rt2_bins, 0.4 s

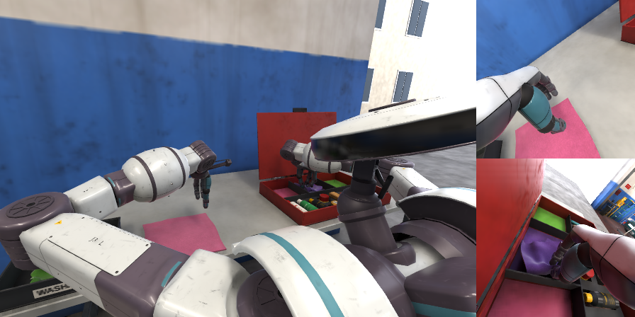R 852 -487 877, 4 -6 -100, -22 -97 5, 3, tips 17 41 153, 30 62 154, 6 66 155. L 786 115 931, 0 -4 -100, -100 6 0, 65, tips 21 -15 154, 30 -101 155, 6 -100 155. Base. Camera -59 343 1361, 87 -40 -28, -41 -91 2

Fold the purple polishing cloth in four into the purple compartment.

0 126 127 129 132 122 107 255 128 128 128 128 128 128 128 128 128 128 128 128 128 128 128 115 128 128 128 128 128 128 128 128 128 128 128 128
